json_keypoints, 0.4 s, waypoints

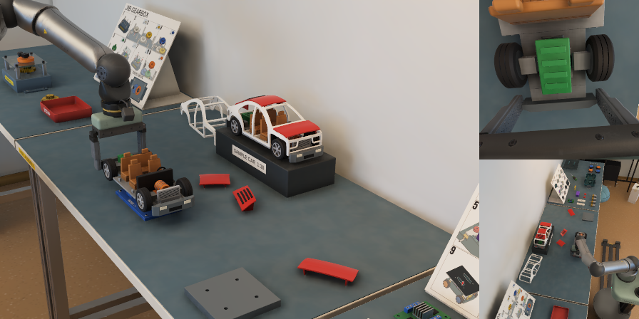R 460 -100 52, 0 1 -100, -100 0 0, 103. Base. Camera -81 -1468 671, 50 77 -39, 84 -54 0
{"arm": {"points": [459.7, -101.5, 172.3, 520.9, -100.3, 52.2, 398.2, -100.6, 52.4]}, "base": [0.0, 0.0, 0.000]}

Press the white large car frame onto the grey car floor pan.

{"arm": {"points": [461.0, -100.9, 191.6, 522.2, -99.3, 71.5, 399.5, -100.1, 71.7]}, "base": [0.0, 0.1, 0.000]}
